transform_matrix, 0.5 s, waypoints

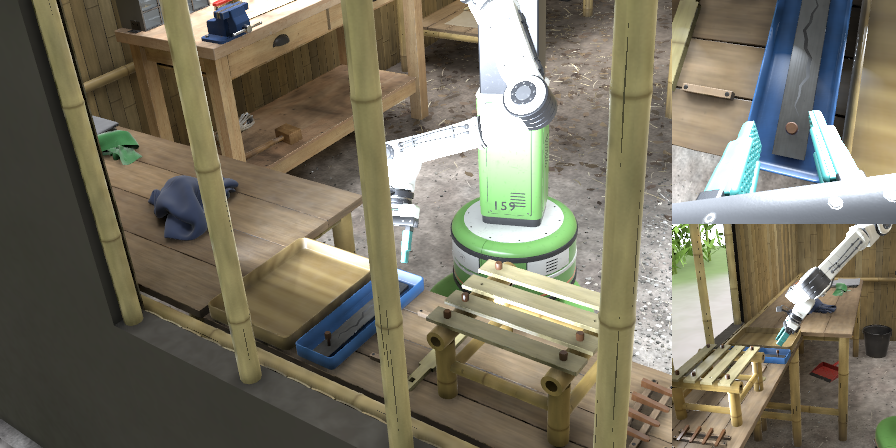R 731 -133 99, 59 1 -81, 2 -100 0, 46. Camera 2348 442 1190, -79 -35 -50, -34 93 -11
matrix: 0.806 0.017 0.591 0.731 0.016 -1.000 0.007 -0.133 0.591 0.003 -0.806 0.099; gripper: 0.046

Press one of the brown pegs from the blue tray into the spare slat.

matrix: 0.807 0.009 0.590 0.730 0.007 -1.000 0.005 -0.137 0.590 0.000 -0.807 0.094
